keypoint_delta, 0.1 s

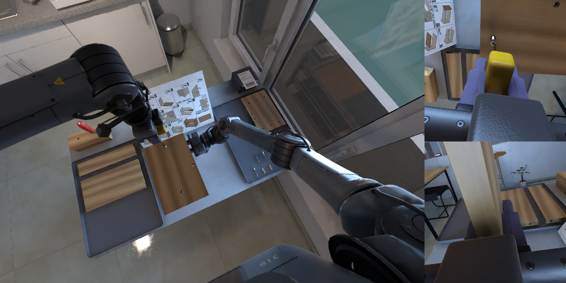R -158 754 212, -91 -2 -41, -41 0 91, 20. L -177 526 202, 1 100 -3, 31 -3 -95, 26. Base. Camera 961, 0 94 33, 100 0 0

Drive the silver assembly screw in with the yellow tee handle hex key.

R499499500491503519508503483 L500502498493501526507499477 B500500500
